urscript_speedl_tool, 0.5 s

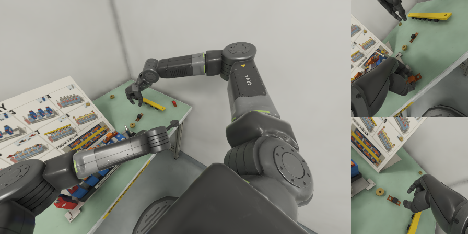R -188 423 469, -1 100 0, -94 -1 34, 11, tips 15 28 125, 15 66 126, 6 44 74, -10 40 66, -21 39 60. L -108 512 272, 0 100 0, 74 0 -67, 8, tips 15 -31 124, 15 -64 125, 7 -44 74, -10 -40 66, -22 -39 59. Base. Head -42 45. Camera 530, 3 74 67, 100 -4 0

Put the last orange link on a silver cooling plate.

speedl(in_tool([0.000, 0.000, 0.000, 0.00, 0.00, 0.00]), a=5) # right
rq_move(224) # right
set_thumb([0.000, 0.000, 0.000]) # right
set_index([0.000, 0.000, 0.000]) # right
set_middle([0.000, 0.000, 0.000]) # right
set_ring([0.000, 0.000, 0.000]) # right
set_little([0.000, 0.000, 0.000]) # right
speedl(in_tool([0.000, 0.000, 0.000, 0.00, 0.00, 0.00]), a=5) # left
rq_move(255) # left
set_thumb([0.003, -0.021, -0.006]) # left
set_index([0.005, 0.024, -0.008]) # left
set_middle([0.000, 0.000, -0.005]) # left
set_ring([0.000, 0.000, -0.004]) # left
set_little([0.001, -0.001, -0.004]) # left
set_base([0.000, 0.000, 0.000])
set_head([0.00, 0.00])
